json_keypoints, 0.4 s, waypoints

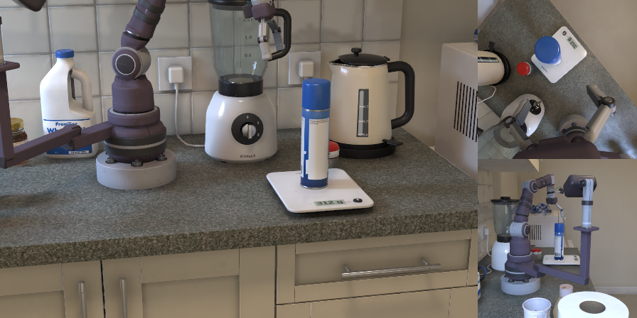R 289 94 280, 23 8 -97, 31 -95 0, 92. Camera 1094 -1198 571, -54 78 -31, 82 57 -1
{"arm": {"points": [261.3, 84.3, 396.7, 271.8, 147.0, 280.6, 306.8, 40.6, 280.3]}}

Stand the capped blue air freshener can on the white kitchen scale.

{"arm": {"points": [258.8, 83.4, 397.2, 268.9, 145.9, 280.9, 303.8, 39.5, 280.6]}}
